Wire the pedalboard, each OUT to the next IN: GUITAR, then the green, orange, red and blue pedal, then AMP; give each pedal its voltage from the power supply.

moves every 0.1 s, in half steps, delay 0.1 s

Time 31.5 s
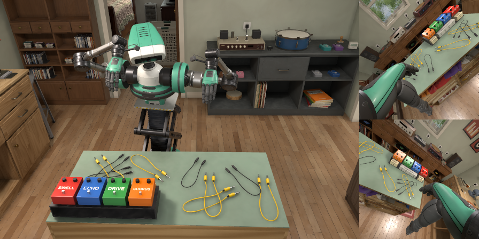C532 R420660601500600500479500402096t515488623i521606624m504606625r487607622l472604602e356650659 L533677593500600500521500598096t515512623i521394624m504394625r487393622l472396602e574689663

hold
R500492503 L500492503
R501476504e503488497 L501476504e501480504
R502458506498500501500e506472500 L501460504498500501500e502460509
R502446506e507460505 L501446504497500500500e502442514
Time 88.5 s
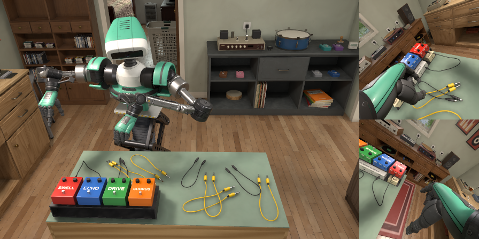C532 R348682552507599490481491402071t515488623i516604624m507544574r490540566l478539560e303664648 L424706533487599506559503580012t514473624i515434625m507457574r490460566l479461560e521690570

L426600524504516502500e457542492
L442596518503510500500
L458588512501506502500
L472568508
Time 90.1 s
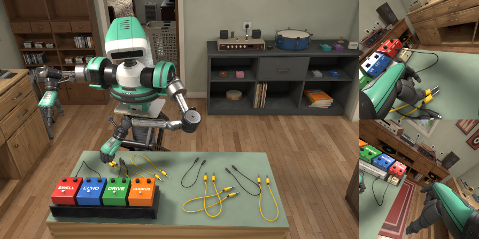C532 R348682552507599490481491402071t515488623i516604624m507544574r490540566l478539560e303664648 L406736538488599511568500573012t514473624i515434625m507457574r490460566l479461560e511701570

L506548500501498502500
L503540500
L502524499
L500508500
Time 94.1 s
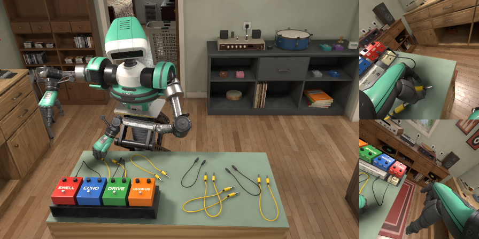C532 R348682552507599490481491402071t515488623i516604624m507544574r490540566l478539560e303664648 L391742556487598512567500574009t515471624i515436626m506457574r490460566l479461559e499709570

L500462500
L500462500t500501500
L500468500t500504500i500496500
L500478500
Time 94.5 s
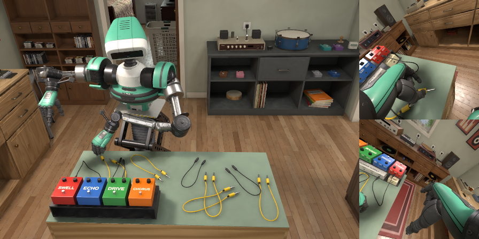C532 R348682552507599490481491402071t515488623i516604624m507544574r490540566l478539560e303664648 L391735556487598511567500574011t515472625i515435626m506457575r490460566l479461559e498707568

L500486500t500503500e499488493
hold
hold
hold
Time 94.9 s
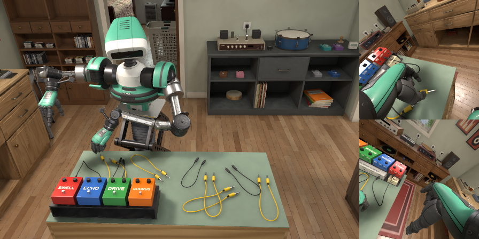C532 R348682552507599490481491402071t515488623i516604624m507544574r490540566l478539560e303664648 L391733556487598512567500574016t515475625i515432626m506457575r490460566l479461559e498706567

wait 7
Lt500501500i499498500
Lt500507501i499491501
Lt500519502i499478502
Lt500530500i500472500
Lt500529497i501474496
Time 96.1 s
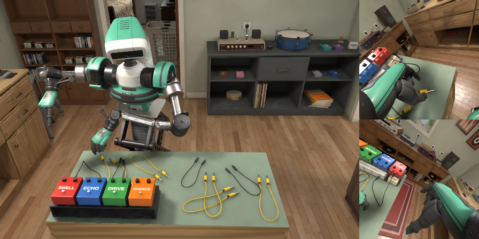C532 R348682552507599490481491402071t515488623i516604624m507544574r490540566l478539560e303664648 L391733556487598512567500574030t515483626i514420628m506457575r490460566l479461559e498706567

hold
hold
hold
hold
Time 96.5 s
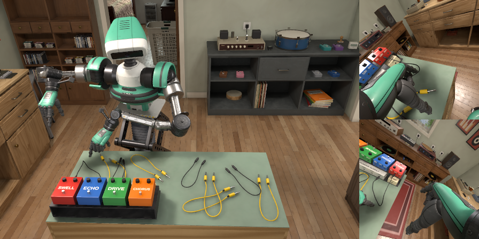C532 R348682552507599490481491402071t515488623i516604624m507544574r490540566l478539560e303664648 L391733556487598512567500574072t515512623i515394624m506457575r490460566l479461559e498706567

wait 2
Lt500497501i500501500
L500502500499502498500i500503501
L500504497499506498500t500493501
L502506496499510498500t501494501i500506502
L502508496499512498500i500507502m500500499r500500499
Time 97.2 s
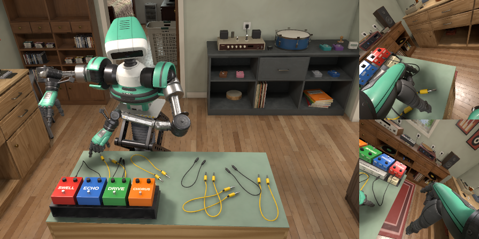C532 R348682552507599490481491402071t515488623i516604624m507544574r490540566l478539560e303664648 L392734555488599511570500571063t515505624i515398625m506457575r490460566l479461559e498705567

L503510497497512497500t500493502i500512502m500500498r500500498l500500499
L505510496496514498500t500496500i500503500m501500500r499500500l500500501
L505510496496516498500t500493499i500504499m500500501r500500501l500500501
L503510497497516497500t500494495i500506493m500500501r500500501
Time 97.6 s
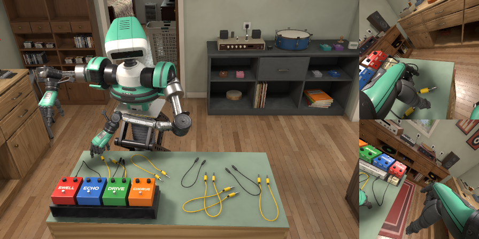C532 R348682552507599490481491402071t515488623i516604624m507544574r490540566l478539560e303664648 L392736554491599510577500564052t515499625i515407626m506457574r490460566l479461560e500705567

L503510497497516497500t500492490i500509491
L503510497496516498500t500489483i500510484
L503510497496514498500t501490486i501510487
L503510497497512497500t501488491i501510492
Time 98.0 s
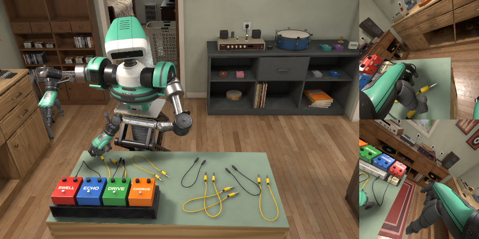C532 R348682552507599490481491402071t515488623i516604624m507544574r490540566l478539560e303664648 L393738554494599508583500555033t516487612i516420612m506457574r490460566l479461560e500704567

L502508499499508498500t501489497i501510498
L502504499499506498500t500495500i500505500
Lt500499500i501505500
hold
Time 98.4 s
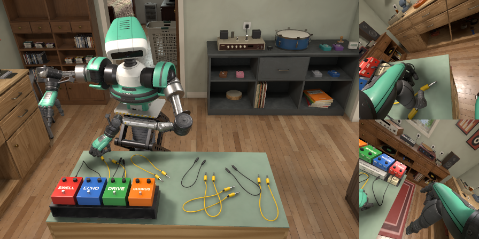C532 R348682552507599490481491402071t515488623i516604624m507544574r490540566l478539560e303664648 L393740553496600508586500550018t517477607i517431608m506457574r490460566l479461560e501704567

L500500500
Lt501497500
Lt501496500
Lt500499500i500501500
Lt499498499i500504499m500500499r500500499l500500499
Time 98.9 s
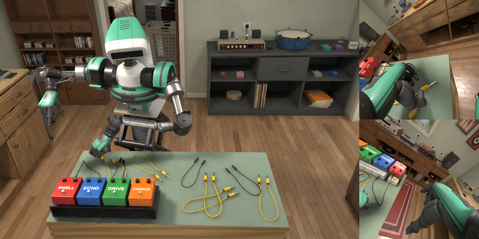C532 R348682552507599490481491402071t515488623i516604624m507544574r490540566l478539560e303664648 L393740553496600508586500550014t518474607i518433608m506457574r490460566l479461560e501704567

Lt500501500i499500500
Lt500499500i500501500
Li500498500m500500501r500500501
Lt500499500i500499500r500500501l500500501
hold
L501516502498502501500
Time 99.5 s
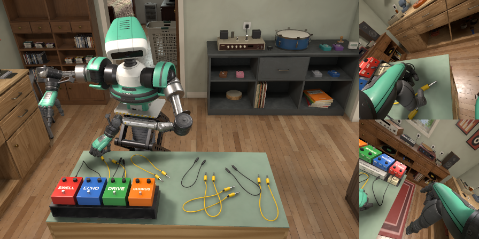C532 R348682552507599490481491402071t515488623i516604624m507544574r490540566l478539560e303664648 L393740553496600508586500550013t517473606i517433608m506457574r490460566l478461560e501704567

L503538503
L503548503
L500544500
L498528501500502500500
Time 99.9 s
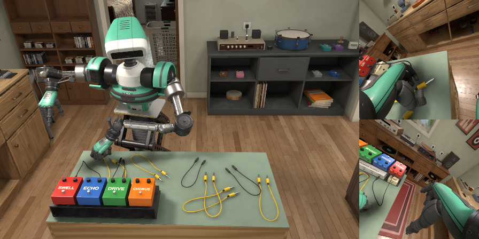C532 R348682552507599490481491402071t515488623i516604624m507544574r490540566l478539560e303664648 L394747553496600507587500550013t517473606i517433608m506457575r490460566l478461560e502707569

L498510501
hold
Lt500499500i500501500
Lt500495500i500505500
hold
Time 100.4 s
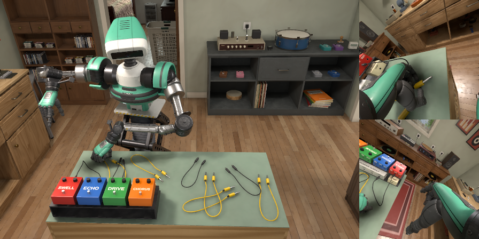C532 R348682552507599490481491402071t515488623i516604624m507544574r490540566l478539560e303664648 L393749553495600507587501549012t517473606i517434607m506457575r490460566l478461560e502707570

Li501504501
Li501504501
Li500505501
Lt500498500i500505500
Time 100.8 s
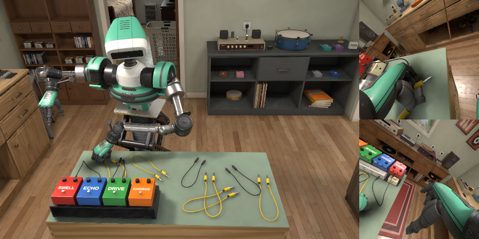C532 R348682552507599490481491402071t515488623i516604624m507544574r490540566l478539560e303664648 L393749553495600507587501549005t517468606i519440608m506457574r490460566l478461560e501708570

L503504500i500503500
Lt501499499i501502499m500500499r500500499l501500499
Lt501496498i501504498m500500497r500500497l501500497
Lt501493497i501507496
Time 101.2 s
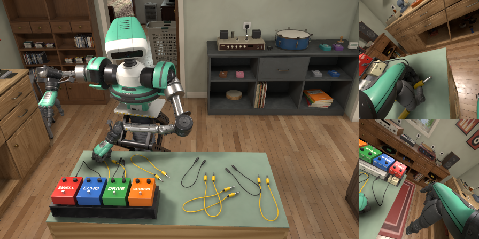C532 R348682552507599490481491402071t515488623i516604624m507544574r490540566l478539560e303664648 L393749553495600507587501549003t517467606i519442608m506457574r490460566l479461559e502708570

Li501506497m500500497r500500497l501500497
Lt501493497i501507497m500500497r500500497
Lm500500497r500500497l500500498
Lm500500497r500500497l500500498
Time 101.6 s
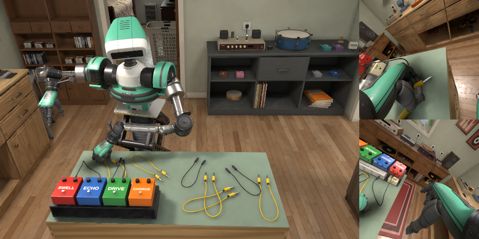C532 R348682552507599490481491402071t515488623i516604624m507544574r490540566l478539560e303664648 L393749553495600507587501549001t518466605i519442607m506457570r490460562l479461556e502708570

Lm500500497r500500497l500500498
hold
Lm500500497r500499498l500499498
hold
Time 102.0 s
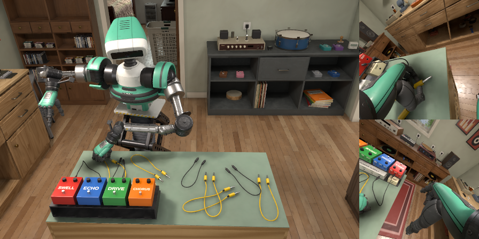C532 R348682552507599490481491402071t515488623i516604624m507544574r490540566l478539560e303664648 L393749553495600507587501549001t518466605i518442607m506457566r491460558l479460553e502708570

hold
Lm500499498r499499499l500499499
hold
hold
Lt500494497r500499499l500499499
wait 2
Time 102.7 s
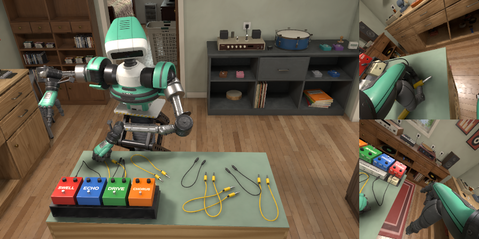C532 R348682552507599490481491402071t515488623i516604624m507544574r490540566l478539560e303664648 L393749553495600507587501549002t518466605i518442607m506455563r490458557l478458551e502708570

L503484500
L503464500502498499500
L500438500505496503500
L497420500511492507500e499472483
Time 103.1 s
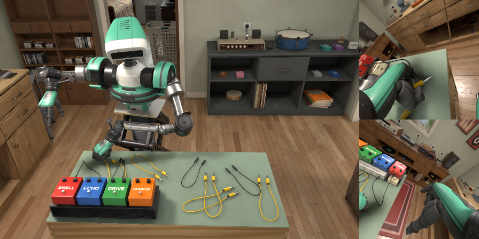C532 R348682552507599490481491402071t515488623i516604624m507544574r490540566l478539560e303664648 L394745553495600508587500550002t517466605i518442607m506455563r490458556l478458551e502706569

L496400495518486511500
L495386494526480518500
L495380491531478521500
L495378491532476522500
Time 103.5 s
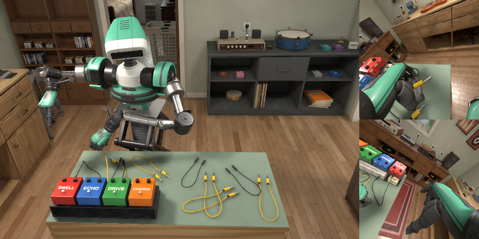C532 R348682552507599490481491402071t515488623i516604624m507544574r490540566l478539560e303664648 L392723553483596521580501560002t517466605i518442607m506456563r490458556l478458551e502700565

L496378493529476525500
L496378495526478525500
L497378497526478525500e496472485
L499376498524478525500
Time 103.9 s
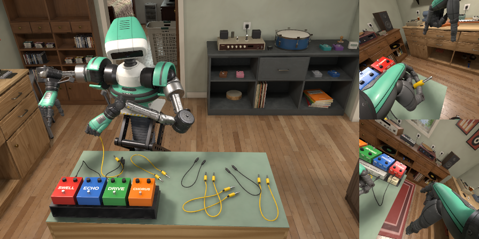C532 R348682552507599490481491402071t515488623i516604624m507544574r490540566l478539560e303664648 L391696552461585535569501573002t517466605i518442607m506456563r490458556l478458551e501695563

L497380500521480524500
L493382501518482524500
L493384498517484523500
L493386495515484521500
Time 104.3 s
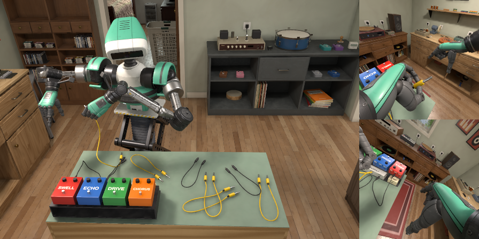C532 R348682552507599490481491402071t515488623i516604624m507544574r490540566l478539560e303664648 L389670552442571540557501582002t517466605i518442607m506456563r490458556l478458551e497689560

L495386497512484521500
L496384498511486519500
L497382497510486518500
L496380498510488518500
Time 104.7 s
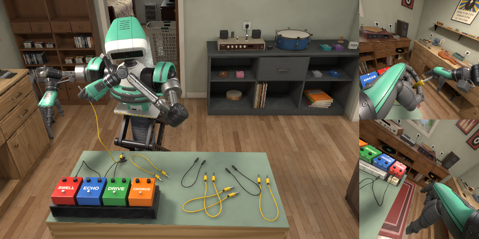C532 R348682552507599490481491402071t515488623i516604624m507544574r490540566l478539560e303664648 L387645551428558539548500588002t517466605i518442607m506456563r490458556l478458551e491679556

L496378498507488518500
L497378497507488518500e475430495
L497380500507488518500
L497380503507488518500
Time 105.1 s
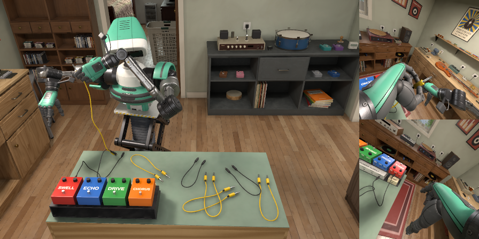C532 R348682552507599490481491402071t515488623i516604624m507544574r490540566l478539560e303664648 L386619550418546535540500592002t517466605i518442607m506456563r490458556l478458551e484665555

L497380503507488518500
L497382503507488518500
L498394501506488516500
L499410498504490515500
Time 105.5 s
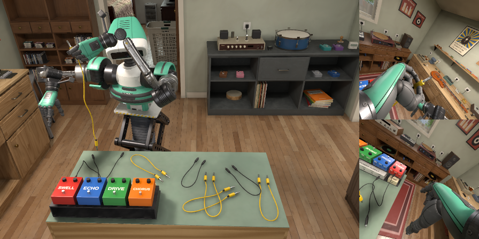C532 R348682552507599490481491402071t515488623i516604624m507544574r490540566l478539560e303664648 L385593551411534530532500595002t517466605i518442607m506455563r490458556l478458551e478650557

L495430491502492512500
R502500499t500503501i500499500 L490448485502494509500
R506506495499500493500 L489470481e495476510
R512514490500502484500t500507501i500498500 L488488479500498503500e504488505
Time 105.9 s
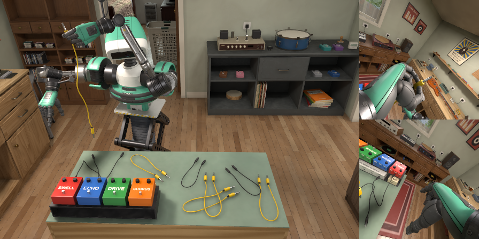C532 R348682552507599490481491402070t515488623i516603625m507544574r490540566l478539560e303664648 L384580549408527527528500596002t517466605i518442607m506455563r490458556l478458551e474643560

R518524484499504474500t500507501i499497500 L492498478e501494502
R526530478498504467500t500508500i500496499 L492500478
R529536475497504463500t500510500i500494499 L490500479
R530536474496506459500t500506500 L489496481
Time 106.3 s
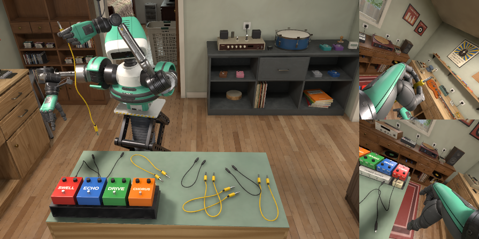C532 R353687549524597489478494403057t515497625i515595627m507544574r490540566l478539560e303666648 L382579544407526526527500596002t517466605i518442607m506455563r490458556l478458551e474641560

R529536478496506461500t500508500i500492499 L489498481
R526532481496504467500t500507500i500489500 L490500482
R521524485496504474500t500506500i500496500 L492500481
R517518489497502481500t500507500i500495500l501500499 L492500481
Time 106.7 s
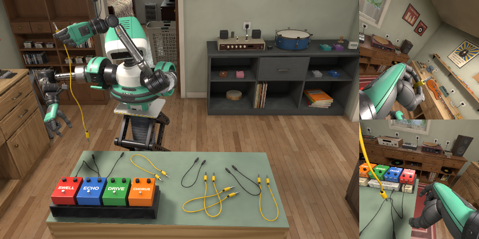C532 R360694544548586486474499403042t515507624i515584625m507544574r490540566l478539560e303670648 L379578540407526526527500596002t517466605i518442607m506456563r490458556l478458551e472641561

R509508492499502490500t500501500i500498500l501500500 L495500488
R503502497t500503500i500497500
Rt500507499i500492499m500500499r500500499l500500499
Rt500501500i500499500m499500500r500500501l500501500
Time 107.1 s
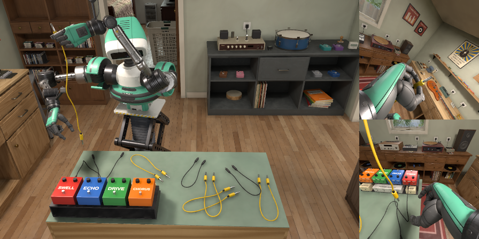C532 R362696542556582484472500404035t515512624i515580626m507544574r490540566l479539560e303671648 L378578537407526526527500596002t517466605i518442607m506456563r490458556l478458551e471640561

Rt499500500l500500501
Rt500498500m500500501r500500501l500500501
hold
hold
